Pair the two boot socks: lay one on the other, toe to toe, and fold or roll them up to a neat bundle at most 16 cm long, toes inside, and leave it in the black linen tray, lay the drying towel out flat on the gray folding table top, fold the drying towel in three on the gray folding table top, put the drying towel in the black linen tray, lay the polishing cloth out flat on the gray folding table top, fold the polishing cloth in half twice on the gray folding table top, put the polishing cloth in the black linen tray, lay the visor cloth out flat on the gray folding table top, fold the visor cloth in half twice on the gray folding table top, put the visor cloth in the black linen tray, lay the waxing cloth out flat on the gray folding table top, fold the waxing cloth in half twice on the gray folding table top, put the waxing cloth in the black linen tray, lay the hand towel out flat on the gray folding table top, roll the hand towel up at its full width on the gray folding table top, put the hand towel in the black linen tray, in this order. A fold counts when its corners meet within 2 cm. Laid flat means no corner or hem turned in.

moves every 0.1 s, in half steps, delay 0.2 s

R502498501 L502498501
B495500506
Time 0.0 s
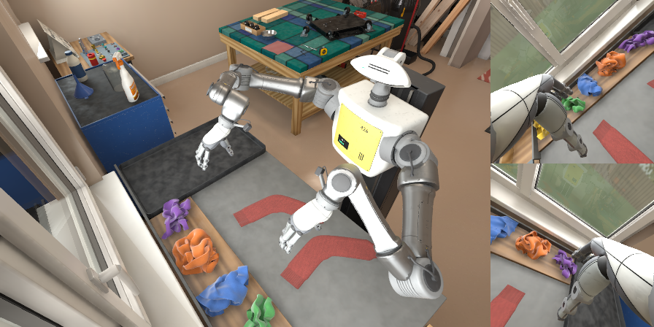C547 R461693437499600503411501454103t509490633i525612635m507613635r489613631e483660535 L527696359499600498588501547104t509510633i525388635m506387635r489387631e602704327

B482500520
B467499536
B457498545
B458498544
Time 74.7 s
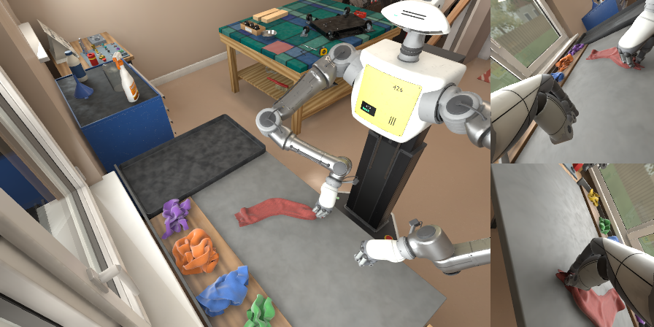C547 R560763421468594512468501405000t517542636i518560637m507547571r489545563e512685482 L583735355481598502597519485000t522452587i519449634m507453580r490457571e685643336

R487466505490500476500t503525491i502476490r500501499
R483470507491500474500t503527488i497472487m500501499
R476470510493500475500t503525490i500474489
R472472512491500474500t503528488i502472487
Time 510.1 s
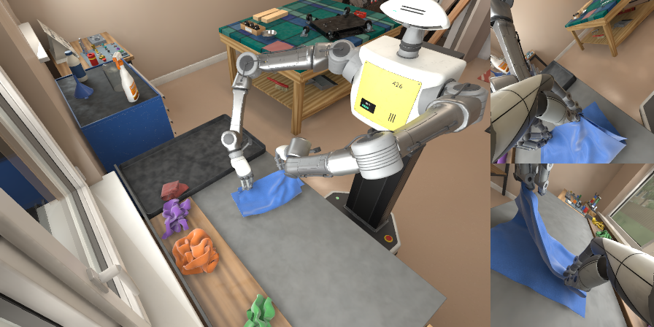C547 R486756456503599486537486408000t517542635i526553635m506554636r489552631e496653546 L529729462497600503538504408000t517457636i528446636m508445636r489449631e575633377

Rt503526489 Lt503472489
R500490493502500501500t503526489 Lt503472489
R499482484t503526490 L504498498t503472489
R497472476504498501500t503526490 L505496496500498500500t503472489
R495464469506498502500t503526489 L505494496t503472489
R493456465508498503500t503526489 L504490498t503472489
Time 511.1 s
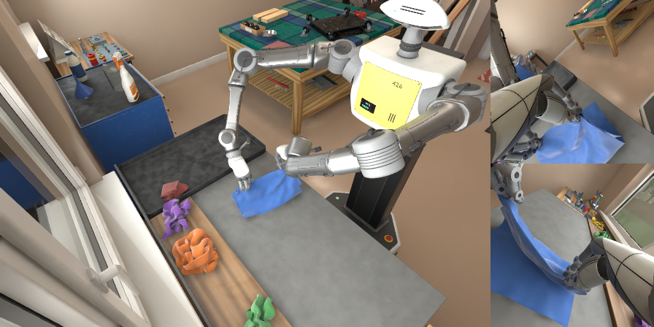C547 R484746449501600491539491408000t517542635i526553635m506554636r489552631e493644537 L529727461498600503539504408000t517457636i528446636m508445636r489449631e575632376

R499452477508498503500t503526490 L504484498t503472489
R501454478508498503500t503526489 L502484497500498500500t503472489
R502456480506498502500t503525489 L503482495t503472489
R504454481504498501500t503525489 L503478495500498500500t503472489
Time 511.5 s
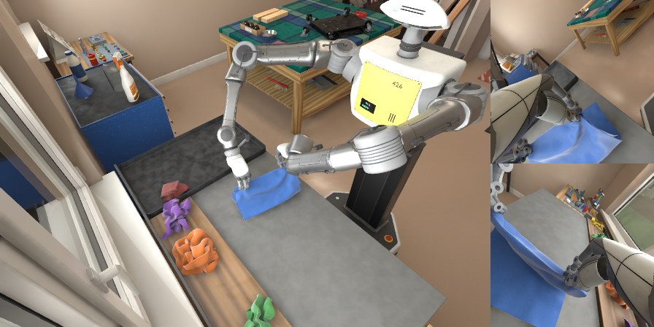C547 R483737443499600495540496408000t517542635i526553635m506554637r489552631e492634531 L529725461497600502540503409000t517457636i528446636m508445636r489449631e576628376

R503452482502496501500t503525490 L503476495500496500500t503472489
R502450487502496501500t503526490 L504470498500496500500t503472489
R502448490502496501500t503526490 L502466497500496500500t503472489
R502446490500496500500t503526490 L501460496500496500500t503472489
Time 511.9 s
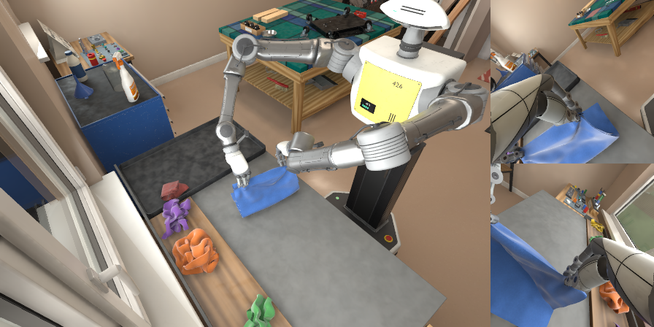C547 R483728439498600498542499409000t517542635i526553635m506553636r489552631e492626527 L529721460497600503542504409000t517457636i528446636m508445636r489449631e577624376

R502446487500496500500t503526490 L502456494500496500500t503472489e511478491
R502446487500496500500t503525490 L502454494500496500500t503472489
R504448488500496500500t503525490 L502454494500496500500t503472489
R504450488500496500500t503525490 L505454493500496500500t503472489
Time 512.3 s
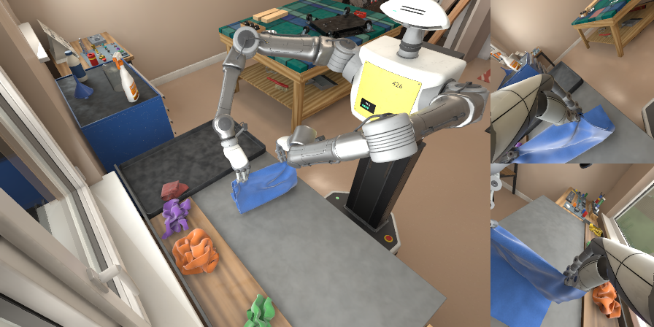C547 R483717437497600499544500410000t517542635i526553635m506554636r489552631e494619526 L529713459497600502545503411000t517457636i528446636m508445636r489449631e578617375

R505452486500496500500t503525490 L506454492500496500500t503472489
R505452482500496500500t503525490 L504454491500496500500t503472489
R506452477500496500500t503525490 L504454488t503472489
R507450476500496500500t503525490 L506454485500496500500t503472489
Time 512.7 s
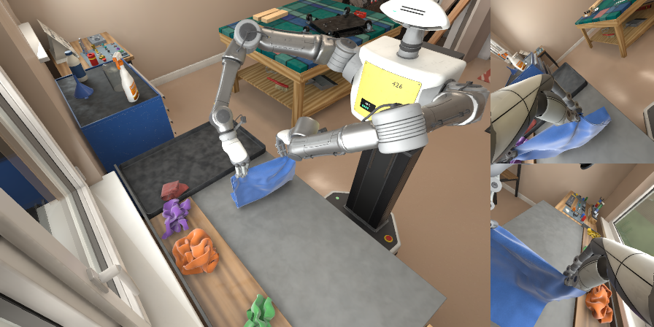C547 R483707434497600498547500412000t517542635i526553635m506554636r489552631e495613525 L529703457497600502548504412000t517457636i528446636m508445636r489449631e581609374

R508448474500496500500t503525490e508472471 L508452481500496500500t503472489
R512450472500496500500t503525490 L511450478501496498500t503472489
R514452470500496500500t503525490 L510452475501496498500t503472489
R515458469502496501500t503525490 L508456474500496500500t503472489
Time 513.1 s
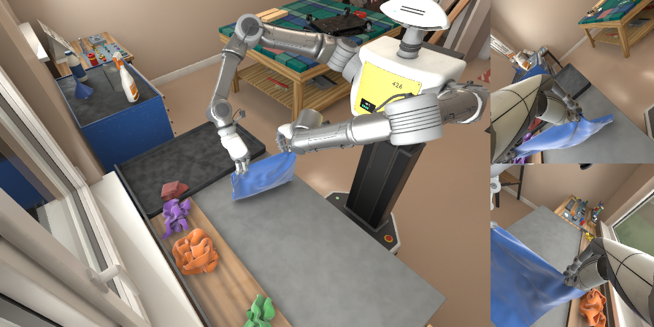C547 R484697429498600498549499413000t517542635i526553635m506554636r489552631e497607521 L529694454497600502550504413000t517457636i528446636m508445636r489449631e586602372

R514464466502496501500t503525490 L510462475498496499500t503472489
R515472464500496500500t503525490 L513470475498496499500t503472489
R514476466500496500500t503525490 L513478475500496500500t503472489
R512486476t503525490 L510486482t503472489
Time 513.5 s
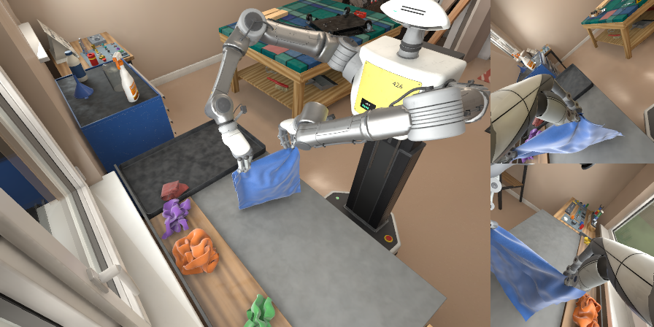C547 R486688423497600499552500414000t517542635i526553635m506554636r489552631e499602516 L531684449497600502552503415000t517457636i528446636m508445636r489449631e592596368

R507494490t503525490 L507494493t503472489
Rt503525490 Lt503472489
Rt503525490 Lt503472489
Rt503525490 Lt503472489
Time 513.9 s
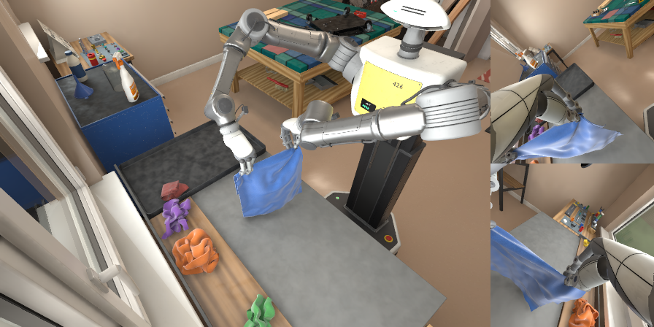C547 R488685418498600499553500415000t517542635i526553635m506554636r489552631e499601512 L533681445497600502554504416000t517457636i528446636m508445636r489449631e596594366

R505496496t503525490 L505496496t503472489
R512490479500498500500t503525490 L513490482500498500500t503472489
R520484465500496500500t503525490 L519486469t503472489
R524482456500496500500t503525490 L522486462500496500500t503472489
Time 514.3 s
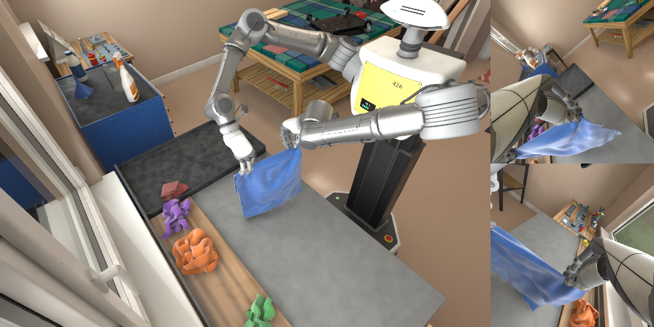C547 R488685418498600499553500415000t517542635i526553635m506554636r489552631e499600512 L532681445497600502554503416000t517457636i528446636m508445636r489449631e596594366

R524482456t503525490 L523486460t503472489e533510467
R527486455500496500500t503525490 L522486462500496500500t503472489
R528488454t503525490 L522488462t503472489
R526488452t503525490 L524488458t503472489
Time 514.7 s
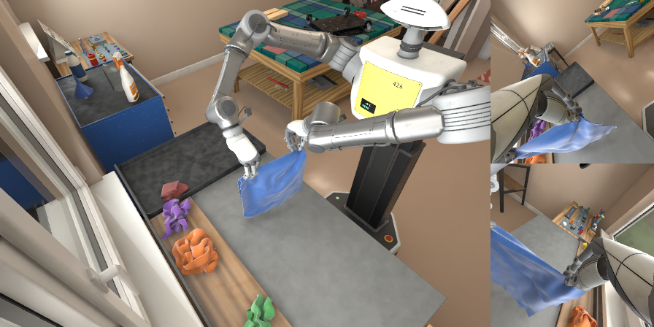C547 R492682410498600499555500417000t517542635i526553635m506554636r489552631e501600505 L536679438497600502556504417000t517457636i528446636m508445636r489449631e603593360

R527490455499498502500t503525490 L527490458500498497500t503472489
R528492454499496502500t503525490 L529492459500496500500t503472489
R529492455500496500500t503525490 L529494462500496500500t503472489
R530492457t503525490 L531496463t503472489
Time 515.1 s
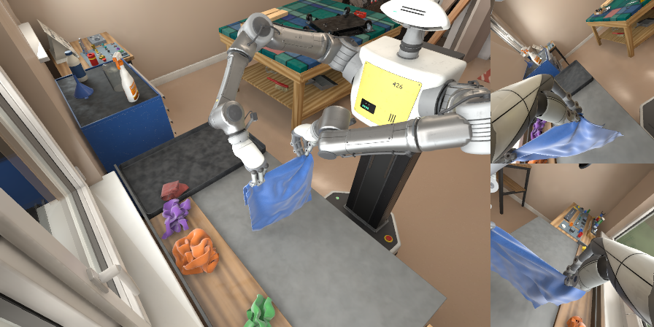C547 R498680400498600499557500418000t517542635i526553635m506554636r489552631e503600496 L541677429497600502557504418000t517457636i528446636m508445636r489449631e612594354

R530494460497498500500t503525490 L531498463500498497500t503472489
R529496462497498500500t503525490 L531498463t503472489
R529498462t503525490 L529498462t503472489
R530498460t503525490 L531500463t503472489
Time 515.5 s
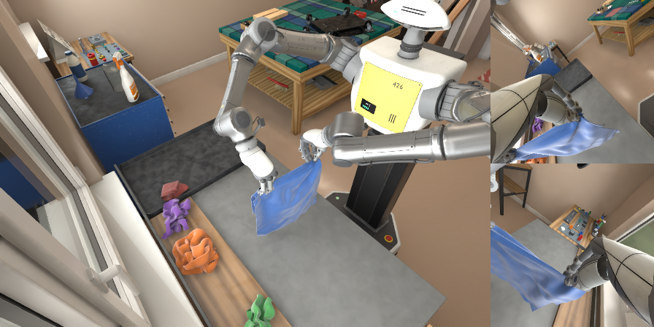C547 R504679390498600499559500419000t517542635i526553635m506553636r489552631e506600488 L547676421497600502559504419000t517457636i528446636m508445636r489449631e622594349

R530498460t503525490 L531500463t503472489
R529498462t503525490 L529500462t503472489
R528500464t503525490 L529500462t503472489
R529500462t503525490 L528500464t503472489
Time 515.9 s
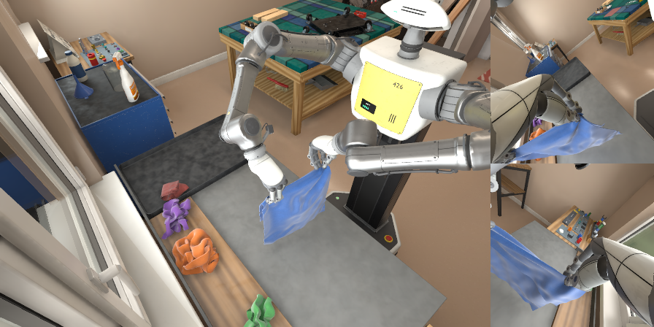C547 R510679382498600498559500419000t517542635i526553635m506553636r489552631e509601481 L553676412497600502559504420000t517457636i528446636m508445636r489449631e632596344

R532502461t503525490 L530500465t503472489
R532500461t503525490 L528500464t503472489
R530500460t503525490 L529500462t503472489
R529500462t503525490 L530502460t503472489
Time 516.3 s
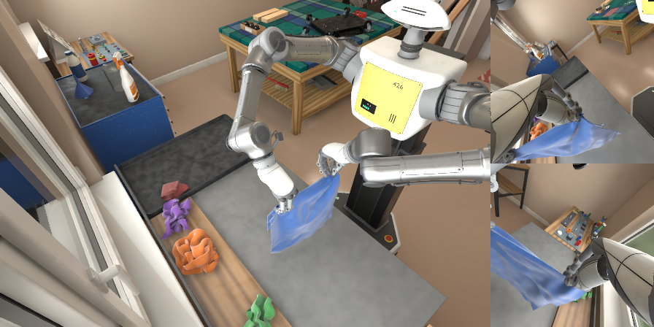C547 R516680373498600498559500419000t517542635i526553635m506553636r489552631e513603473 L559676404497600502559504420000t517457636i528446636m508445636r489449631e642599341

R529502466t503525490 L529504462t503472489
R523502475t503525490 L524502470t503472489
R516502484t503525490 L517502483t503472489
Rt503525490 L508500496t503472489
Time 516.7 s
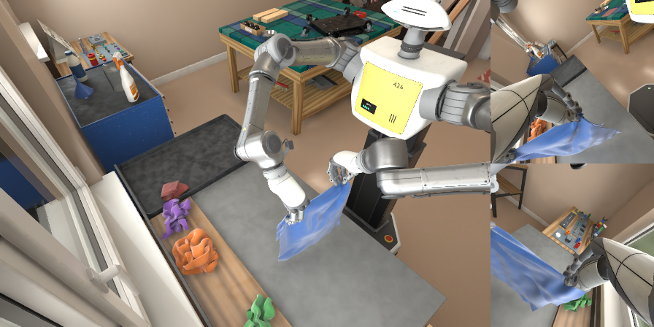C547 R523680364498600499559500419000t517542635i526553635m506553636r489552631e517605465 L565677395497600502559504420000t517457636i528446636m508445636r489449631e652602338

R500498503t503525490 Lt503472489
R499496504500500500500t503525490 Lt503472489
Rt503525490 L500498503t503472489
Rt503525490 Lt503472489
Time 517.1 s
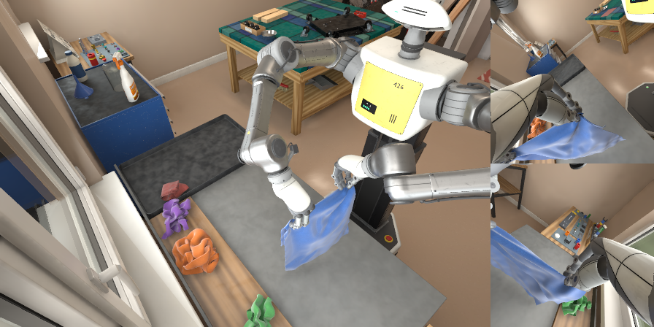C547 R525681362498600498559500419000t517542635i526553635m506553636r489552631e518606463 L567678392497600502559504420000t517457636i528446636m508445636r489449631e655603338

Rt503525490 Lt503472489
Rt503525490 Lt503472489
Rt503525490 Lt503472489
Rt503525490 Lt503472489
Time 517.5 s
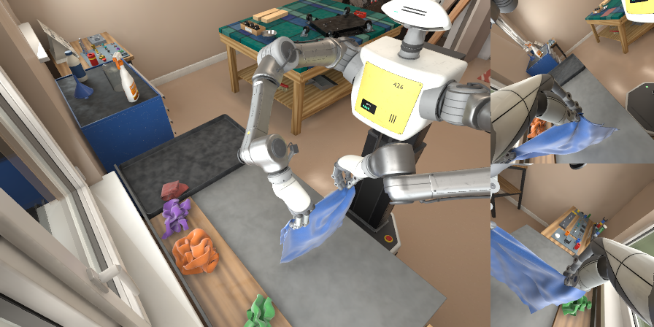C547 R525681362498600499559500419000t517542635i526553635m506553636r489552631e519606463 L567678392497600502559503420000t517457636i528446636m508445636r489449631e655603338

Rt503525490 Lt503472489
Rt503525490 Lt503472489
Rt503525490 Lt503472489
Rt503525490 L502498504t503472489
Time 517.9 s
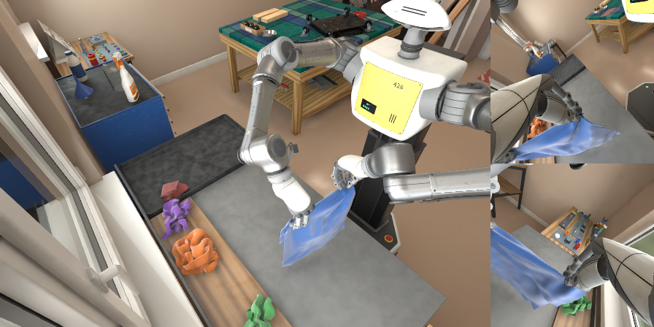C547 R525681362498600498559500419000t517542635i526553635m506553636r489552631e519606463 L567678392497600502559503420000t517457636i528446636m508445636r489449631e655603338

Rt503525490 Lt503472489
Rt503525490 Lt503472489
Rt503525490 Lt503472489
Rt503525490 Lt503472489
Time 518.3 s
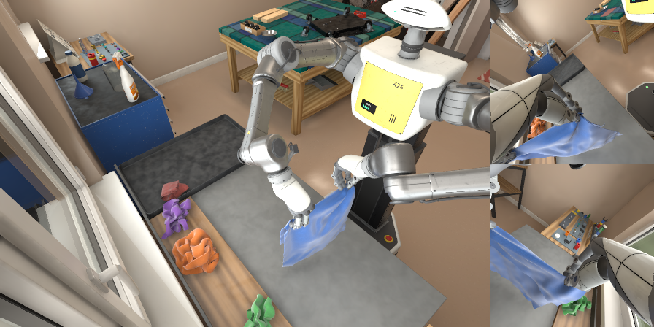C547 R525681362498600499559500419000t517542635i526553635m506553636r489552631e519606463 L567677392497600502559503420000t517457636i528446636m508445636r489449631e655603338

Rt503525490 Lt503472489
Rt503525490 Lt503472489
Rt503525490 Lt503472489
Rt503525490 Lt503472489
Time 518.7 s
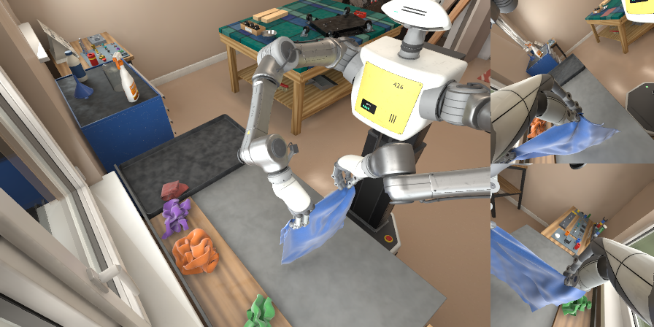C547 R525681362498600499559500419000t517542635i526553635m506553636r489552631e519606463 L567677392497600502559503420000t517457636i528446636m508445636r489449631e655603338

Rt503525490 Lt503472489
Rt503525490 Lt503472489
Rt503525490 Lt503472489
R499502504t503525490 L502502504t503472489
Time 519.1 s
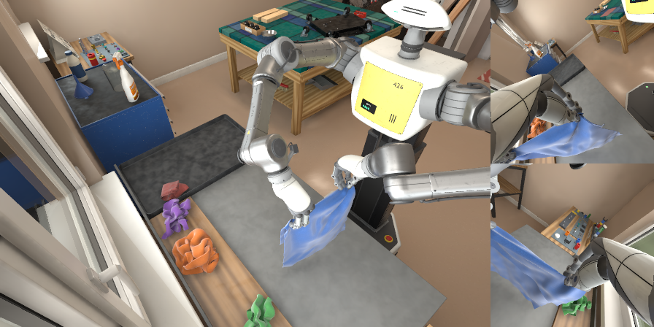C547 R525681362498600499559500419000t517542635i526553635m506553636r489552631e519606463 L567677392497600502559503420000t517457636i528446636m508445636r489449631e655603338

R499510504t503525490 L501508506t503472489
R498520506t503525490e500514493 L500518507t503472489
R498528510t503525490 L497528508t503472489
R495532514t503525490 L495534511t503472489
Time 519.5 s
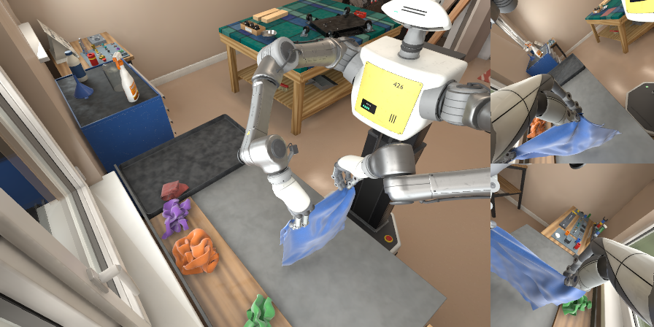C547 R525682362498600499559500419000t517542635i526553635m506553636r489552631e518607463 L567678392497600502559503420000t517457636i528446636m508445636r489449631e655603338

R491532516t503525490 L492536514t503472489
R489528519t503525490 L489532519t503472489
R488526524t503525490 L488528524t503472489
R488526528t503525490 L486524527t503472489
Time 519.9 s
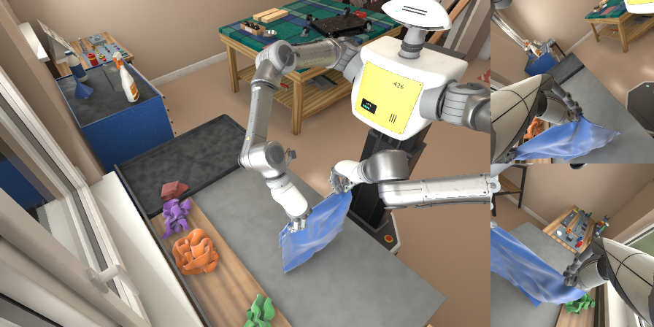C547 R524688364498600499559500419000t517542635i526553635m506553636r489552631e517609463 L566685393497600502559503420000t517457636i528446636m508445636r489449631e651606337

R485526528t503525490 L485524528t503472489
R483524527t503525490 L485524528t503472489
R483526527t503525490 L486526527t503472489
R483524527t503525490 L486526527t503472489
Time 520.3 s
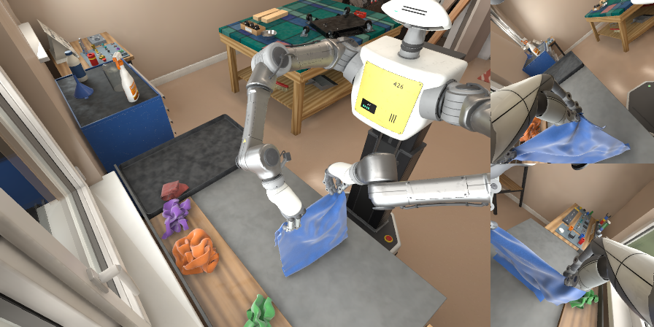C547 R520694368498600498559500419000t517542635i526553635m506553636r489552631e513612467 L563691398498600502559503420000t517457636i528446636m508445636r489449631e643608337

R482522526t503525490 L485524528t503472489
R482522526t503525490 L485522528t503472489
R483522527t503525490 L485522528t503472489
R483520527t503525490 L483522527t503472489
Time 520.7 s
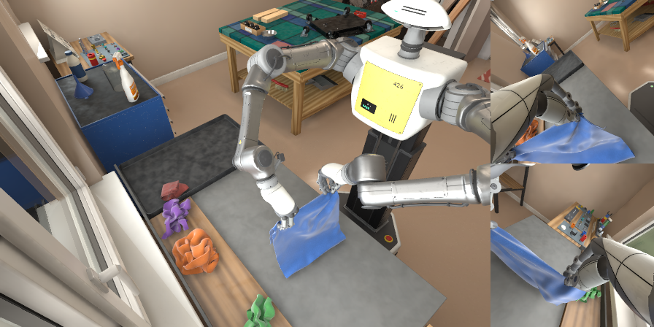C547 R517700373498600498559500419000t517542635i526553635m506553636r489552631e510615470 L559697403497600502559503420000t517457636i528446636m508445636r489449631e635610338

R483522527t503525490 L485522528t503472489
R483522527t503525490 L485522528t503472489
R483522527t503525490 L485522528t503472489
R483524527498500499500t503525490 L485522528t503472489
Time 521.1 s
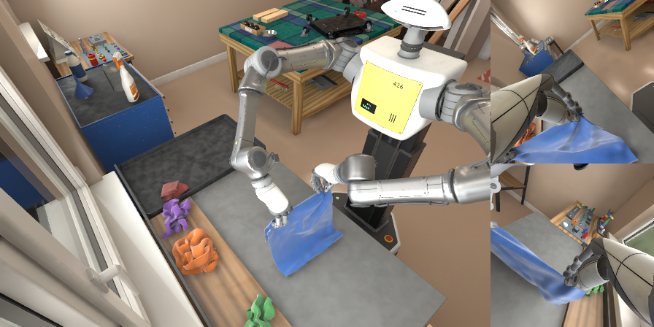C547 R513705378498600498559500419000t517542635i526553635m506553636r489552631e507618474 L556702408498600502559503420000t517457636i528446636m508445636r489449631e627611340

R484524526t503525490 L483522527497500500500t503472489
R483522525498500499500t503525490 L483522527t503472489
R483522527498500499500t503525490 L484522530498500499500t503472489
R483522527t503525490 L486524530497500498500t503472489
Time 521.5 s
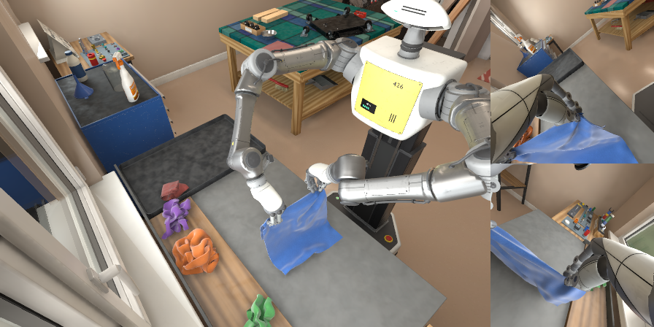C547 R509711383499600498559499419000t517542635i526553635m506553636r489552631e504621478 L552707413498600501559503420000t517457636i528446636m508445636r489449631e618612343

R483524527498500499500t503525490 L486522530t503472489
R484522526497500498500t503525490 L485522528t503472489
R484522526t503525490 L484522526498500499500t503472489
R484522526498500499500t503525490 L486524527t503472489
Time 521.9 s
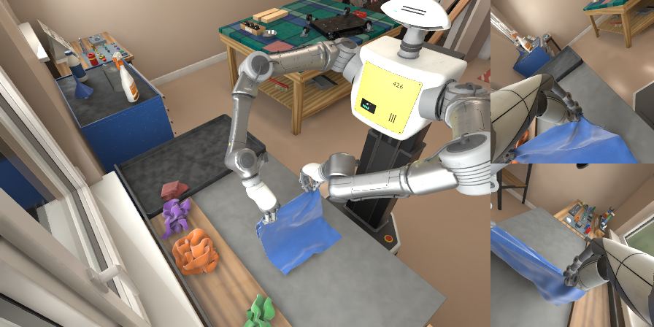C547 R505716389500600497559497419000t517542635i526553635m506553636r489552631e501625483 L548713419499600500559500419000t517457636i528446636m508445636r489449631e608613348

R484524526498500499500t503525490 L486524527498498499500t503472489
R488520521t503525490 L488520524t503472489
R494508513t503525490 L495510514497500500500t503472489
Rt503525490 Lt503472489
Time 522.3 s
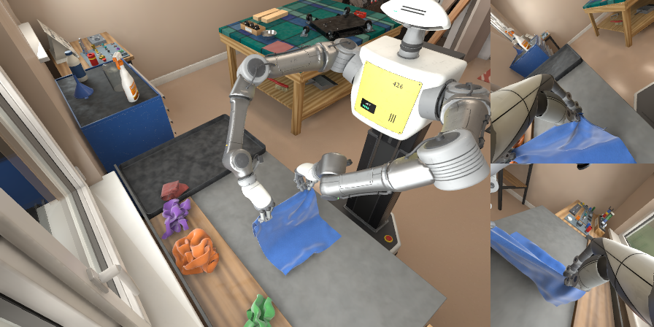C547 R502721394501600495559495419000t517542635i526553635m506553636r489552631e498630488 L544718424500600499559499420000t517457636i528446636m508445636r489449631e600615353

Rt503525490 Lt503472489
Rt503525490 Lt503472489
R503498500t503525490 Lt503472489
R496508509498500499500t503525490 L498506510t503472489
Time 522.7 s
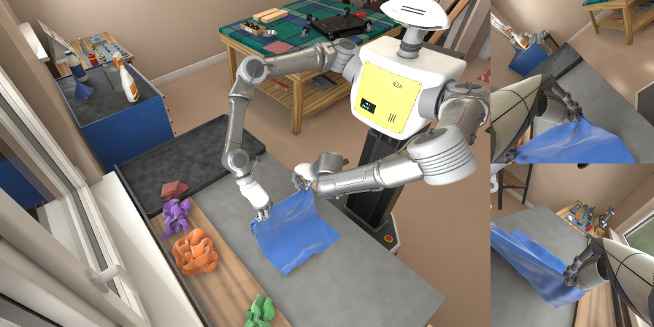C547 R500723395501600495558495419000t517542635i526553635m506553636r489552631e498631489 L543720426500600498559498420000t517457636i528446636m508445636r489449631e597614356

R489518519497500498500t503525490 L491518520498500499500t503472489
R484522526t503525490 L486524524497500498500t503472489
R483522527497500498500t503525490 L484524526495500497500t503472489
R483522527496500499500t503525490 L484524526t503472489
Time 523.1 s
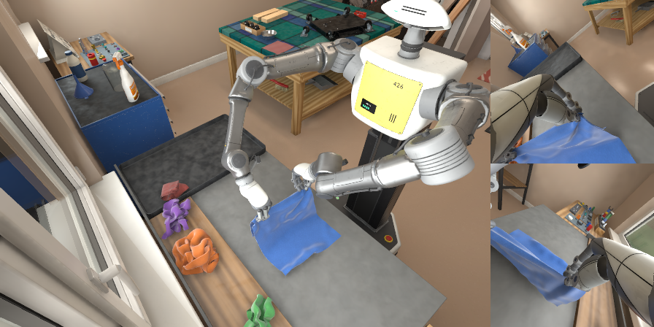C547 R499725397502600494558494419000t517542635i526553635m506553636r489552631e497633491 L542721427500600497559498420000t517457636i528446636m508445636r489449631e594615357

R486526527497500498500t503525490 L486522527497500498500t503472489
R484526526497498498500t503525489 L486524527497500498500t503472489
R483524525497500498500t503525489 L486524527497500498500t503472489
R484526526497500498500t503525490 L486526527t503472489
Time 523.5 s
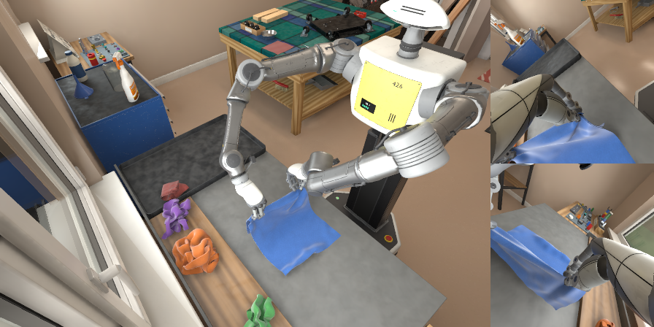C547 R496730402503600491558491419000t517542635i526553635m506553636r489552631e495639496 L538727432502600495559494420000t517457636i528446636m508445636r489449631e587617364

R484526526497500498500t503526490 L486524527497500498500t503472489
R486524524497500498500t503526490 L487524525t503472489
R486522524497500498500t503526490 L486524524496500499500t503472489
R486524524496500499500t503526490 L487526525496500499500t503472489
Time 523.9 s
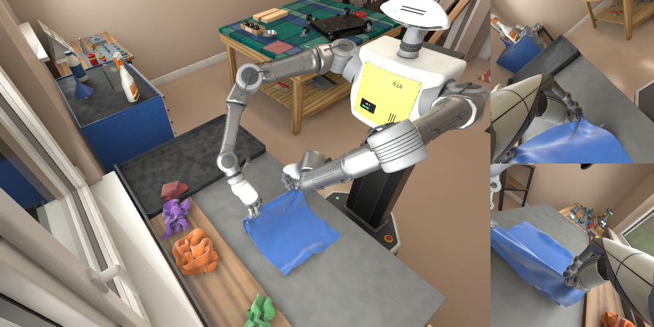C547 R492736407505599489558488420000t517542635i526553635m506553636r489552631e494645500 L535733437504600493559491420000t517457636i528446636m508445636r489449631e580620371

R486526524496500499500t503525490 L486526524496500499500t503472489
R487526522497500498500t503525490 L486526524497500498500t503472489
R488524521497500498500t503525489 L488526524497500498500t503472489
R488524521497500498500t503525490 L488526524497500498500t503472489
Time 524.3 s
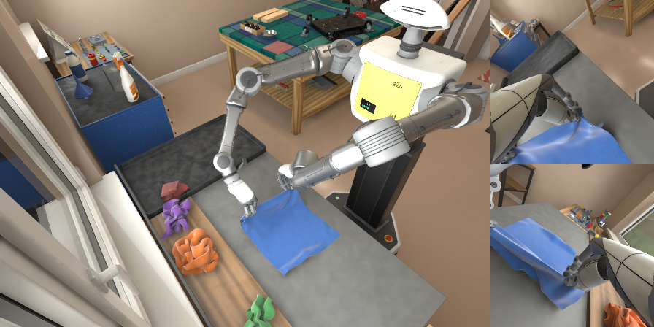C547 R488742412507599486558485420000t517542635i526553635m506553636r489552631e494651505 L531738442506599490559488420000t517457636i528446636m508445636r489449631e575624379

R487524522497500498500t503525490 L487524525497498498500t503472489
R488526524497500498500t503526490 L487524525497498498500t503472489
R487526522497500498500t503526490 L486524524496500499500t503472489
R487526522497500498500t503526490 L488526524494500498500t503472489
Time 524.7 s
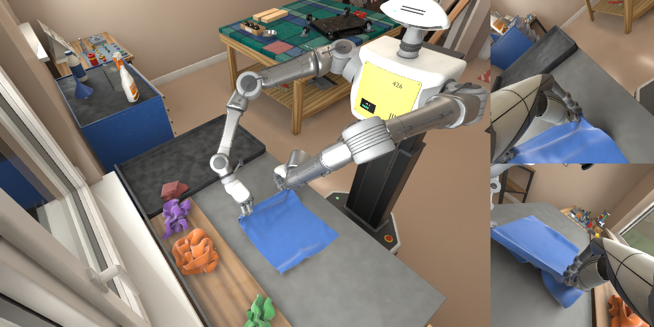C547 R485747417509598483558481421000t517542635i526553635m506553636r489552631e494657508 L527744447508599487559485420000t517457636i528446636m508445636r489449631e570628386

R487524522495500497500t503526490 L488526524494500498500t503472489
R487524522495500497500t503525489 L487526525495500497500t503472489e486536530
R487524522495500497500t503525489 L486524527497500498500t503472489
R485522521496500499500t503525489 L486522527497500498500t503472489
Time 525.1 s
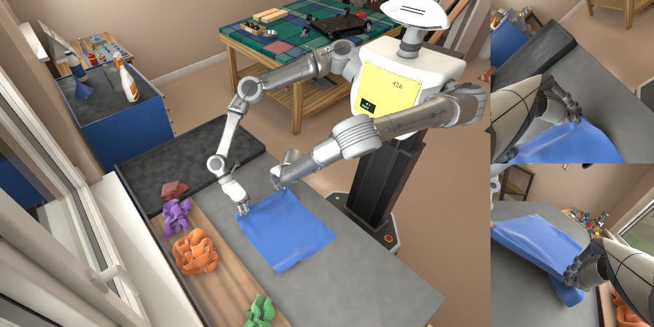C547 R481753422511597480557477421000t517542635i526553635m506553636r489552631e495663510 L524750452510598484558481421000t517457636i528446636m508446636r489449631e566633394

R483522525496500499500t503526490 L486522527494500498500t503472489
R483518527495500497500t503526490 L486520530494500498500t503472489
R482518529495500497500t503526490 L485518531495500497500t503472489e492538536
R486512524495500497500t503526490 L486514527495500497500t503472489
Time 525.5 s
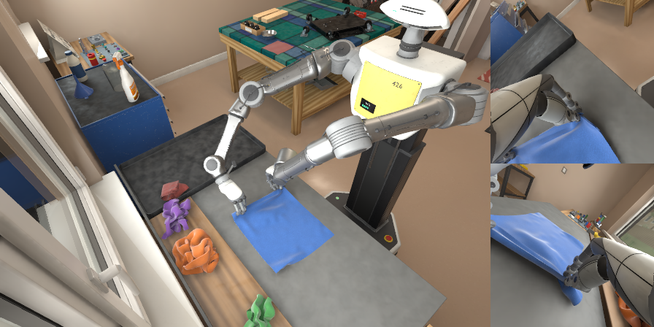C547 R478759426513596477557474422000t517542635i526553635m506553636r489552631e497669511 L520755457513597481558477422000t517457636i528446636m508446636r489449631e564639401

R490508518497500498500t503526490 L491510520497500498500t503472489e499534519
R496502509t503526490 L496504512t503472489
Rt503526490 Lt503472489
Rt503525489 Lt503472489
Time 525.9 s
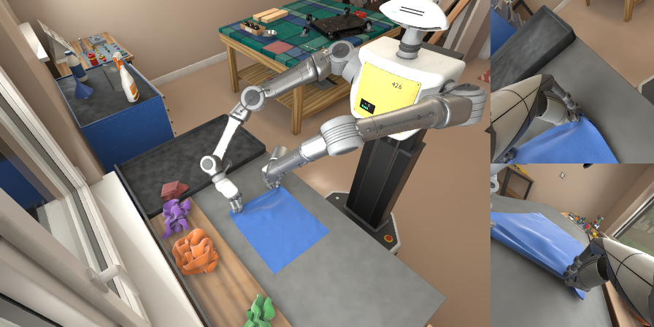C547 R474762431516595473556469423000t517542635i526553635m506553636r489552631e499675512 L516759462515596477557473423000t517457636i528446636m508446636r489449631e562644408

Rt503525489 Lt503472489
Rt503525490 Lt503472489
R502494501t502518493i497493497m500497497r500505501 L503496502t502480493i495508497m499503498r500495501
R499494502t499499498i499509501m501513500r500512501 L500496503t499501497i497492500m499488499r500484501e501512498
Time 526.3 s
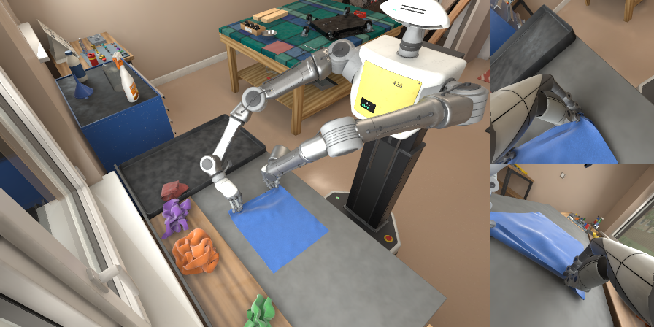C547 R474763432516595474556469423000t517542635i526553635m506553636r489552631e500675511 L516759463515596477557473423000t517457636i528446636m508446636r489449631e562645408

R496494502t497482499i500523501m500521500r500522500 L499496504t497518498i498478500m499474501r500471502e502516497
R498494503t497479499i500525501m500526501r500526501 L499496504t496523499i499481499m499479500r500479500e502518494
R499494504t497481500i499520499m499517500r500516499 L499494504t497521500i499480499m500484500r500490499
R499492504t499492500i499510498m500508499r500508499 L499494504t499509500i499491500m500495499r500496498e502516497
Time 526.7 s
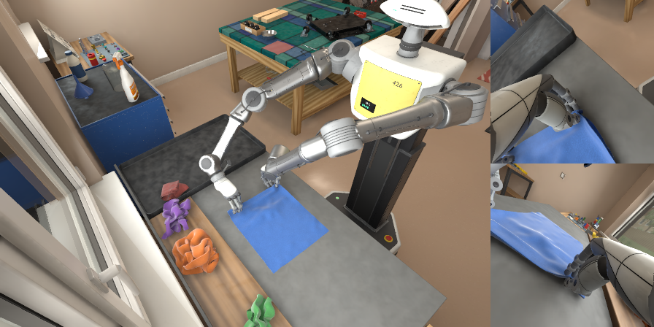C547 R472762432516595473556469423017t516534634i525566638m507568636r489568632e500676511 L516759463515596477557473423018t516465634i525433636m507429636r488427633e563646408

R500488503i500503499 L499492504
R503492502 L499492502e502516494
R502492504 L500492503
R499490504 L500490503e502512494
